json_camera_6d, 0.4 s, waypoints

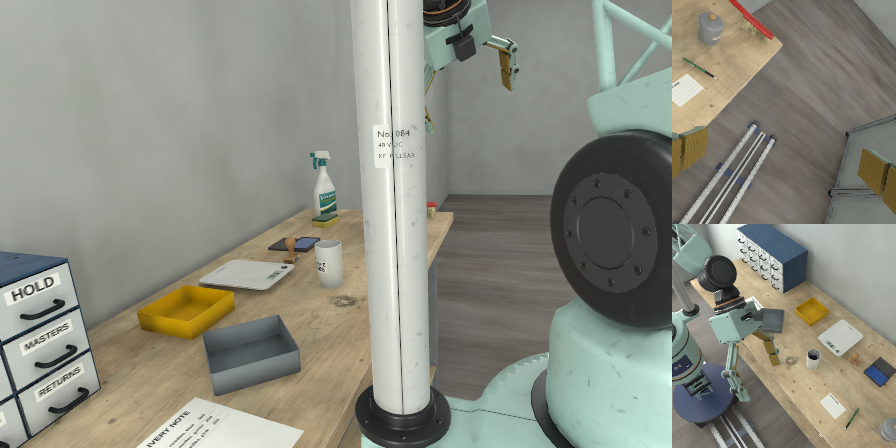R 292 -251 943, 41 54 74, 87 -48 -13, 176. Camera 1352, -7 -96 -27
{"arm": {"position": [0.292, -0.251, 0.943], "rotation": [-0.284, -0.696, 0.659, 0.868, -0.479, -0.131], "gripper": 0.176}}

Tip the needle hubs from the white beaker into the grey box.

{"arm": {"position": [0.204, -0.163, 0.961], "rotation": [-0.414, -0.664, 0.622, 0.906, -0.363, 0.216], "gripper": 0.149}}
